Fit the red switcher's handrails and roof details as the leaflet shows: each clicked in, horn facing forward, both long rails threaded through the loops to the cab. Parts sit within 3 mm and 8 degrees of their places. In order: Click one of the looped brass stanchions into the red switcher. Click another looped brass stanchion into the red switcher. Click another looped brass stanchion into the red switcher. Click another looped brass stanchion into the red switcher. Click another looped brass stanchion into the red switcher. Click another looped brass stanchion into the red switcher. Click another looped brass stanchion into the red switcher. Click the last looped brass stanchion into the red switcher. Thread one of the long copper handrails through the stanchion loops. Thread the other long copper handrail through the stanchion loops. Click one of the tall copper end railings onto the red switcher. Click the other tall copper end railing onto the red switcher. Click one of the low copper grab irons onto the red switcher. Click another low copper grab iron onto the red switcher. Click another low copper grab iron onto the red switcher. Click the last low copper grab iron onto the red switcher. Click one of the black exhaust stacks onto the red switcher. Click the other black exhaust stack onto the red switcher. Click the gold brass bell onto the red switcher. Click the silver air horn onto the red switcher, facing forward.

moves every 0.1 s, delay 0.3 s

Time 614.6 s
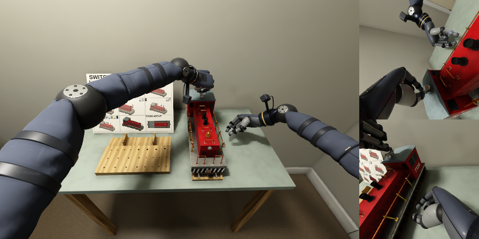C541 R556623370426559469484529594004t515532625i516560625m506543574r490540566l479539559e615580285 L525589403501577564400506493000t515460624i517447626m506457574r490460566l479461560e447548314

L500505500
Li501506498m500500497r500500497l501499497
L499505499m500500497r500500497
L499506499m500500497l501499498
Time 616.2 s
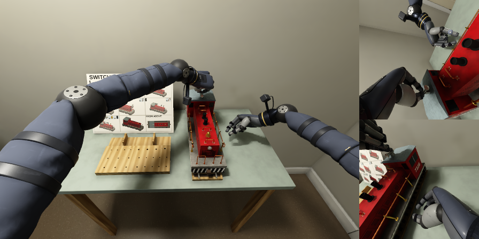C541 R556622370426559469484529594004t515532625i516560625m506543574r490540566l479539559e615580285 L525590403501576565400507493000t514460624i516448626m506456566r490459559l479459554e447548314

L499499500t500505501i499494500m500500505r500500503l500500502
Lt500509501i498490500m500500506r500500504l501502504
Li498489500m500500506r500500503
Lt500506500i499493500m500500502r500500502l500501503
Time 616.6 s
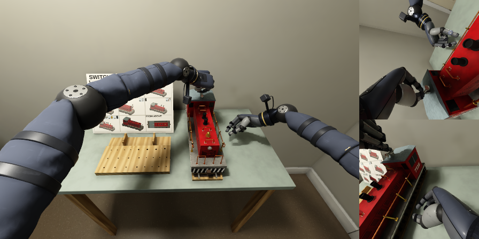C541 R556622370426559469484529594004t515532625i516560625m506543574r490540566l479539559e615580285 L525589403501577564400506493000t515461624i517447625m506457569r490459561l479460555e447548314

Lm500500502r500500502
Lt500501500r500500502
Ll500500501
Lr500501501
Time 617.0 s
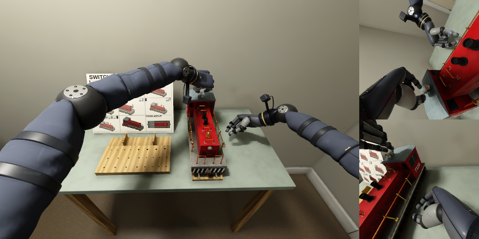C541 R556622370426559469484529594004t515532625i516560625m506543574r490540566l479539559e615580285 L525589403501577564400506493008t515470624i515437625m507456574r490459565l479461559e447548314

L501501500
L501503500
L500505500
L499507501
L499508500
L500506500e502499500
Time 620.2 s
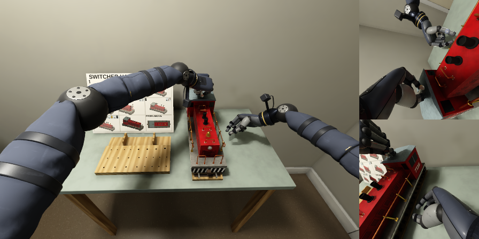C541 R556622370426559469484529594004t515532625i516560625m506543574r490540566l479539559e615579285 L525593403501577564400506493001t515464625i516442626m507456567r490459560l479460554e448549314

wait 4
L500500499
Lt500494499i501505499r500499499
Lt500498500i500502500r500499500
Lt500501500i500499500r500501500
L500501500t500502499i499498499r500501500
Lt500503499i499497499
Lt500504500i499495500
Lt500504500m500500502r500500502l500500502
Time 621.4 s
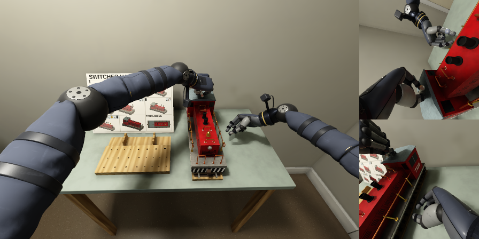C541 R556622370426559469484529594004t515532625i516560625m506543574r490540566l479539559e615579285 L525593403501577564400506493003t515466625i516441626m507456567r491460559l479460554e448549314

Ll500500503
Li500499500m500500502l500500503
Lm500500502r499500502
Lm500500502l500500502
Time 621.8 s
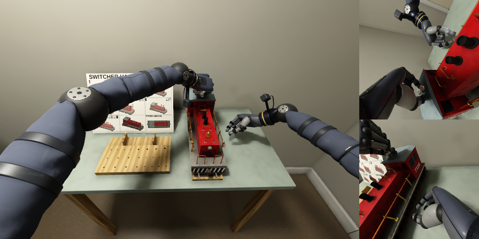C541 R556622370426559469484529594004t515532625i516560625m506543574r490540566l479539559e615579285 L525593403501577564400506493009t515470624i515436626m507456568r491460561l479460556e448549314

Lm500500502r500500502
L500499500m499500502r500500502
L500497500m499500502r500500502l500501501
L500495499m500500502r500500502
L500493499m500500502r500500502
L499490500m500500502
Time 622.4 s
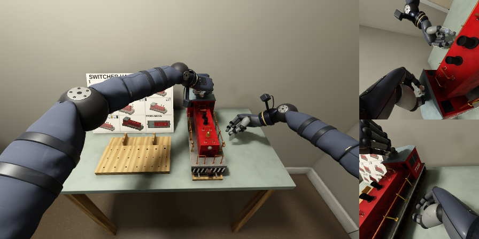C541 R556622370426559469484529594004t515532625i516560625m506543574r490540566l479539559e615579285 L525593403501577564400506493010t515471624i515435626m506457572r490460564l478460559e448549314

L499487500l501500500
L498485499t500504500i500496500
L493488496t500506500i500495500
L487491492
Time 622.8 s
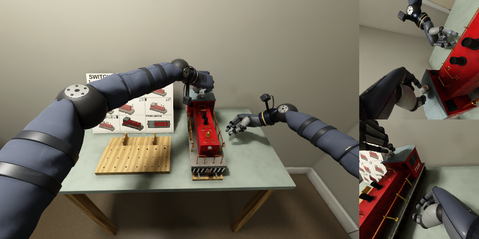C541 R556622370426559469484529594004t515532625i516560625m506543574r490540566l479539559e615579285 L525588403501577564400506493010t515471624i515435626m506457574r490460566l479461559e447547314

L480493489t500502500
L477492486t500503500i499497500
L474494482497498499500t500511500i499489500e467482494
L473497479494496499500i500490500e468480492
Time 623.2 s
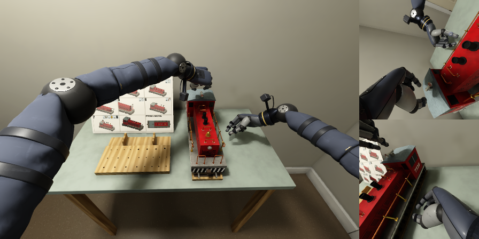C541 R556622370426559469484529594004t515532625i516560625m506543574r490540566l479539559e615579285 L518584399500576564400506493018t515476624i515431626m506457574r490460566l479461559e439542313

L471500476491495499500e469483491
L471503474489494498500e469486489
L470505473488494498500e470489488
L471504474489494498500
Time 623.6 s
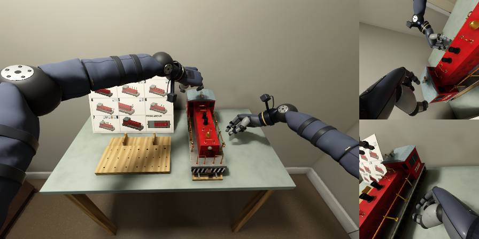C541 R556622370426559469484529594004t515532625i516560625m506543574r490540566l479539559e615580285 L508583391499581559401507488033t515486624i515421626m506457574r490460566l479461559e425535310

L472504475489493498500
L474503476489494499500
L476503479491495499500
L479503481492495499500
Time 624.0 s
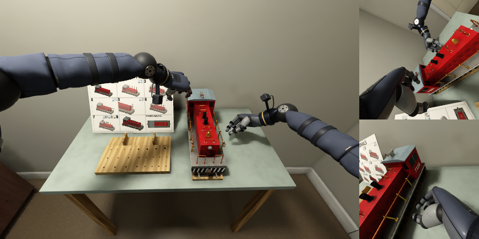C541 R556622370426559469484529594004t515532625i516560625m506543574r490540566l479539559e615579285 L495585379497589545403508477034t515487624i515420626m506457574r490460566l479461559e412530305

L483503485493496499500
L488502489495497499500e490497493
L494501494497498500500e495496496
Le499498499
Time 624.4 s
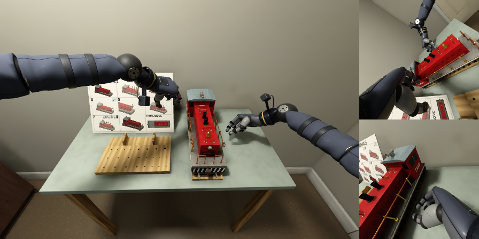C541 R556622370426559469484529594004t515532625i516560625m506543574r490540566l479539559e615579285 L486586370496594533405506469034t515487624i515420626m506457574r490460566l479461559e404529300

L500500500
hold
hold
hold
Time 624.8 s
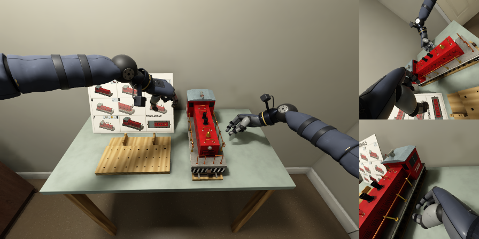C541 R556622370426559469484529594004t515532625i516560625m506543574r490540566l479539559e615580285 L484587369495595531406505468034t515487624i515420626m506457574r490460566l479461559e402528299

hold
L503503494500501498500t501494500i500505500
L506506487501501496500
L509508482502501494500t500495500i500506500
L511509478503501493500t500496500i500506500e494495494
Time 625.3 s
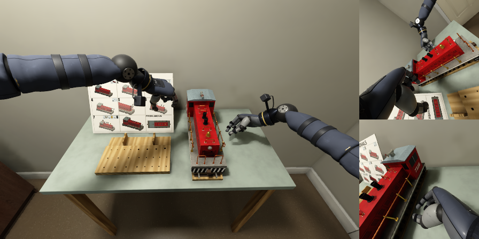C541 R556622370426559469484529594004t515532625i516560625m506543574r490540566l479539559e615579285 L485587368496595531405506468032t515486624i515421626m506457574r490460566l479461559e402529299

L514511474503501492500t500496500
L515512472503501492500
L516514470502501491500t499500500i500503499
L517515467502502490500t500496499i500507498m500500498r500500498l500500499
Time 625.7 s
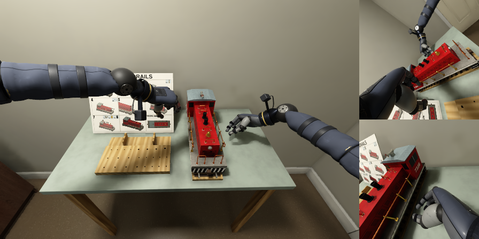C541 R556622370426559469484529594004t515532625i516560625m506543574r490540566l479539559e615579285 L490591359506594535406517470022t515480624i515429626m506457574r490460566l479461559e399527297

L516515468502502490500t500498500i499500500m500500501r500500499l500500501
L515514472503501491500t500497500i500502500m500499500l501500500
L515516480503500493500t500496500i500503500m500500498r500500498l500500498
L515517487t500500501i500499500m500500501r500500501l500500501
